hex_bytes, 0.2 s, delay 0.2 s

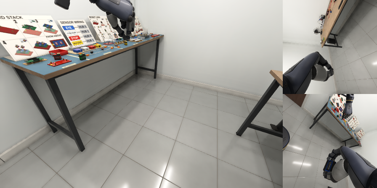R 299 63 104, 22 97 11, -64 6 77, 35, tips 15 18 124, 23 69 125, 6 68 126, -10 43 56, -22 41 51. L -53 65 463, 10 82 56, -99 0 16, 0, tips 14 -42 124, 17 -51 125, 7 -45 63, -10 -43 56, -22 -41 51. Base. Camera 1127, 1 55 83, 100 -2 0

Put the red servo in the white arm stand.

800800800800800800CB5800800800800800800800800800800800800800800800800800800800800800FFF80080080080080080080080080080080080080080080080080094B
